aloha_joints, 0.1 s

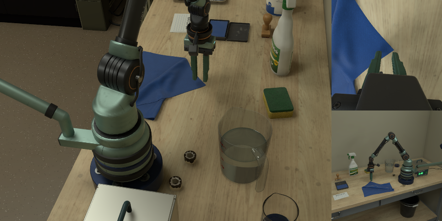R joints 18 31 114 35 -11, 366 -120 36, 0 0 -100, -13 -99 0, 21. Camera -598 -287 825, 70 21 -69, 22 -97 -7
[0.317, 0.541, 1.997, 0.603, -0.189, 0.26]

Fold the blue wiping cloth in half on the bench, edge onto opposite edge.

[0.314, 0.592, 1.989, 0.551, -0.204, 0.26]
